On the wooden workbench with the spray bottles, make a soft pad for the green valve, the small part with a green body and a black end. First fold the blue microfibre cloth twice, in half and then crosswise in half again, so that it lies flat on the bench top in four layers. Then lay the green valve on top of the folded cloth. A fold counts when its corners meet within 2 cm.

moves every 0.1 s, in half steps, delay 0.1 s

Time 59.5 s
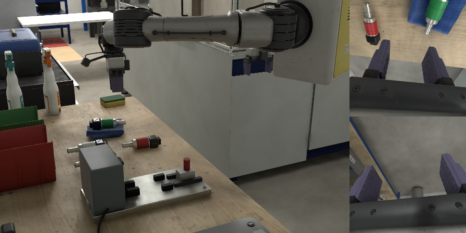C521 R588625712500600500593500537094e669575719 L449613613503599485476515596053e472549544

hold
hold
hold
hold
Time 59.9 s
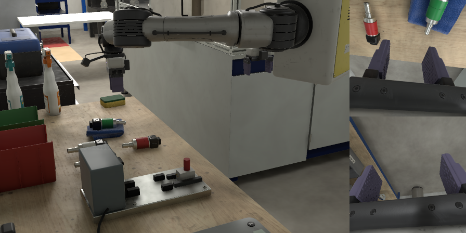C521 R588625712500600500593500537094e669575719 L449613613503599485476515596053e472549544

hold
hold
hold
hold
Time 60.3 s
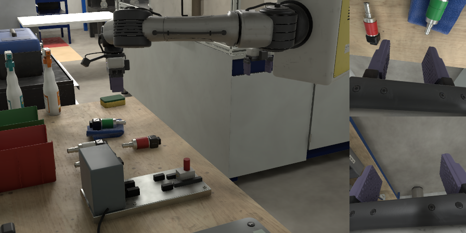C521 R588625712500600500593500537094e669575719 L449613613503599485476515596053e472549544

done
